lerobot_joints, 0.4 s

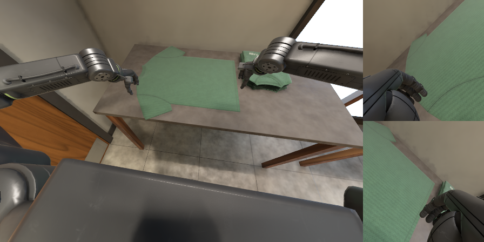R joints 106 47 -112 105 64 -60 68, 578 -186 213, -1 0 -100, 100 0 -1, 49, tips 13 8 104, 18 70 106, 3 70 105, -10 71 102, -23 73 92. L joints 96 75 -102 124 57 -62 58, 487 288 191, 0 0 -100, -100 0 0, 50, tips 12 -8 105, 18 -70 106, 3 -70 105, -10 -71 102, -23 -73 92. Torso joints 755. Base. Camera 120 11 589, 50 8 -86, 16 -99 0
{"right_j1.pos": 106.5, "right_j2.pos": 47.1, "right_j3.pos": -112.2, "right_j4.pos": 105.3, "right_j5.pos": 63.5, "right_j6.pos": -59.6, "right_j7.pos": 68.3, "right_grip.pos": 61, "right_thumb_x.pos": 12.5, "right_thumb_y.pos": 8.2, "right_thumb_z.pos": 104.4, "right_index_x.pos": 17.7, "right_index_y.pos": 70.2, "right_index_z.pos": 105.7, "right_middle_x.pos": 3.4, "right_middle_y.pos": 70.4, "right_middle_z.pos": 105.4, "right_ring_x.pos": -10.4, "right_ring_y.pos": 71.0, "right_ring_z.pos": 102.3, "right_little_x.pos": -22.7, "right_little_y.pos": 73.2, "right_little_z.pos": 91.7, "left_j1.pos": 96.0, "left_j2.pos": 75.3, "left_j3.pos": -101.9, "left_j4.pos": 124.3, "left_j5.pos": 56.9, "left_j6.pos": -61.7, "left_j7.pos": 58.5, "left_grip.pos": 62, "left_thumb_x.pos": 12.2, "left_thumb_y.pos": -8.1, "left_thumb_z.pos": 104.5, "left_index_x.pos": 17.6, "left_index_y.pos": -70.2, "left_index_z.pos": 105.7, "left_middle_x.pos": 3.4, "left_middle_y.pos": -70.4, "left_middle_z.pos": 105.3, "left_ring_x.pos": -10.4, "left_ring_y.pos": -71.4, "left_ring_z.pos": 102.2, "left_little_x.pos": -22.7, "left_little_y.pos": -73.3, "left_little_z.pos": 91.6, "t1.pos": 755.3, "forward.pos": 0.0, "left.pos": 0.0, "turn_left.pos": 0.0}

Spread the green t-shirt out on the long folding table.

{"right_j1.pos": 96.7, "right_j2.pos": 47.2, "right_j3.pos": -116.4, "right_j4.pos": 99.5, "right_j5.pos": 53.1, "right_j6.pos": -49.6, "right_j7.pos": 71.5, "right_grip.pos": 62, "right_thumb_x.pos": 12.1, "right_thumb_y.pos": 7.7, "right_thumb_z.pos": 104.5, "right_index_x.pos": 17.6, "right_index_y.pos": 70.4, "right_index_z.pos": 105.7, "right_middle_x.pos": 3.4, "right_middle_y.pos": 70.5, "right_middle_z.pos": 105.3, "right_ring_x.pos": -10.5, "right_ring_y.pos": 70.6, "right_ring_z.pos": 102.3, "right_little_x.pos": -22.6, "right_little_y.pos": 73.1, "right_little_z.pos": 91.7, "left_j1.pos": 89.2, "left_j2.pos": 68.3, "left_j3.pos": -109.7, "left_j4.pos": 120.1, "left_j5.pos": 42.7, "left_j6.pos": -54.5, "left_j7.pos": 70.5, "left_grip.pos": 62, "left_thumb_x.pos": 12.3, "left_thumb_y.pos": -7.6, "left_thumb_z.pos": 104.5, "left_index_x.pos": 17.6, "left_index_y.pos": -70.4, "left_index_z.pos": 105.7, "left_middle_x.pos": 3.4, "left_middle_y.pos": -69.9, "left_middle_z.pos": 105.3, "left_ring_x.pos": -10.4, "left_ring_y.pos": -71.3, "left_ring_z.pos": 102.2, "left_little_x.pos": -22.7, "left_little_y.pos": -73.1, "left_little_z.pos": 91.7, "t1.pos": 754.2, "forward.pos": -0.1, "left.pos": 0.0, "turn_left.pos": 0.0}
